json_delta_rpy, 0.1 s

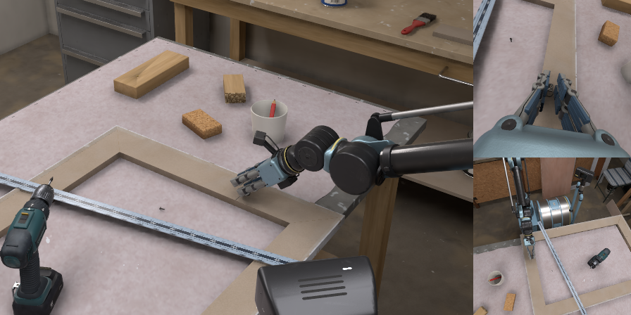R 282 683 59, 4 73 -68, 100 -4 1, 17. Camera -874 -54 1044, 69 46 -55, 56 -83 1

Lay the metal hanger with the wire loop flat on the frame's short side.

{"arm": {"position": {"x": -0.7, "y": 0.1, "z": -2.3}, "grip": 0.11}}
